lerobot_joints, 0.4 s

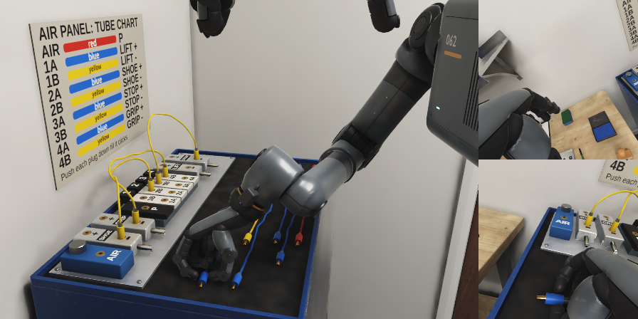R joints 23 22 -56 105 -2 -77 99, 528 28 -2, 8 40 -91, 91 -40 -9, 7, tips 18 30 107, 25 62 109, 6 44 75, -13 40 67. L joints 71 128 -44 114 -63 73 -164, 422 332 441, 0 0 -100, -100 0 0, 96, tips 17 13 122, 29 -106 123, 6 -107 125, -18 -107 121. Torso joints 795. Base. Camera 460 652 453, 1 -94 -35, -100 -1 0
{"right_j1.pos": 22.7, "right_j2.pos": 21.5, "right_j3.pos": -56.1, "right_j4.pos": 104.6, "right_j5.pos": -1.7, "right_j6.pos": -76.5, "right_j7.pos": 98.9, "right_grip.pos": 7, "right_thumb_x.pos": 17.5, "right_thumb_y.pos": 30.2, "right_thumb_z.pos": 107.0, "right_index_x.pos": 25.4, "right_index_y.pos": 62.4, "right_index_z.pos": 108.6, "right_middle_x.pos": 5.6, "right_middle_y.pos": 44.0, "right_middle_z.pos": 74.8, "right_ring_x.pos": -13.1, "right_ring_y.pos": 40.3, "right_ring_z.pos": 66.5, "left_j1.pos": 71.2, "left_j2.pos": 128.0, "left_j3.pos": -44.2, "left_j4.pos": 113.7, "left_j5.pos": -63.3, "left_j6.pos": 72.9, "left_j7.pos": -164.4, "left_grip.pos": 100, "left_thumb_x.pos": 16.9, "left_thumb_y.pos": 12.6, "left_thumb_z.pos": 122.0, "left_index_x.pos": 29.1, "left_index_y.pos": -106.0, "left_index_z.pos": 123.5, "left_middle_x.pos": 5.6, "left_middle_y.pos": -106.9, "left_middle_z.pos": 124.6, "left_ring_x.pos": -18.0, "left_ring_y.pos": -107.0, "left_ring_z.pos": 121.0, "t1.pos": 795.5, "forward.pos": 0.0, "left.pos": 0.0, "turn_left.pos": 0.0}

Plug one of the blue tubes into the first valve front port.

{"right_j1.pos": 22.5, "right_j2.pos": 21.5, "right_j3.pos": -56.2, "right_j4.pos": 104.8, "right_j5.pos": -1.9, "right_j6.pos": -76.6, "right_j7.pos": 99.0, "right_grip.pos": 7, "right_thumb_x.pos": 17.7, "right_thumb_y.pos": 29.9, "right_thumb_z.pos": 107.2, "right_index_x.pos": 25.4, "right_index_y.pos": 62.7, "right_index_z.pos": 109.0, "right_middle_x.pos": 5.6, "right_middle_y.pos": 44.1, "right_middle_z.pos": 74.0, "right_ring_x.pos": -13.3, "right_ring_y.pos": 39.9, "right_ring_z.pos": 66.2, "left_j1.pos": 71.2, "left_j2.pos": 128.0, "left_j3.pos": -44.2, "left_j4.pos": 113.7, "left_j5.pos": -63.3, "left_j6.pos": 72.8, "left_j7.pos": -164.4, "left_grip.pos": 100, "left_thumb_x.pos": 16.8, "left_thumb_y.pos": 12.6, "left_thumb_z.pos": 122.0, "left_index_x.pos": 29.1, "left_index_y.pos": -106.0, "left_index_z.pos": 123.5, "left_middle_x.pos": 5.6, "left_middle_y.pos": -106.9, "left_middle_z.pos": 124.6, "left_ring_x.pos": -18.0, "left_ring_y.pos": -107.0, "left_ring_z.pos": 121.0, "t1.pos": 795.4, "forward.pos": 0.0, "left.pos": 0.0, "turn_left.pos": 0.0}
